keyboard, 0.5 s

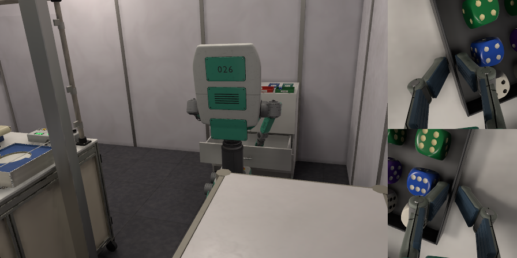R 496 1259 2752, -19 93 31, 93 27 -25, 12. L 306 1260 2819, 34 93 13, 88 -27 -38, 12. Base. Camera 1594, -2 34 94, 100 6 0

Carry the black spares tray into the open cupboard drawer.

R> r38 L> r38
